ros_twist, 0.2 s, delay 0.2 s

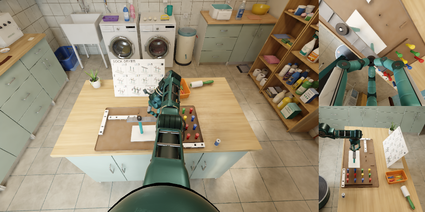R 616 55 1083, 0 1 -100, 40 -92 -1, 13, tips 0 -16 150, 13 7 150, -12 7 150. Base. Head 5 49. Camera 108 5 1735, 65 5 -75, 8 -100 0

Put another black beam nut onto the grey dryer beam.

twist: {linear: {x: 0.002, y: 0.000, z: -0.002}, angular: {x: -0.01, y: 0.00, z: 0.02}}
gripper: {position: 0.000}
thumb: {thumb_x: 0.000, thumb_y: 0.000, thumb_z: 0.000}
index: {index_x: 0.000, index_y: 0.000, index_z: 0.000}
middle: {middle_x: 0.000, middle_y: 0.000, middle_z: 0.000}
cmd_vel: {linear: {x: 0.000, y: 0.000}, angular: {z: 0.00}}
head: {pan: 0.00, tilt: 0.00}
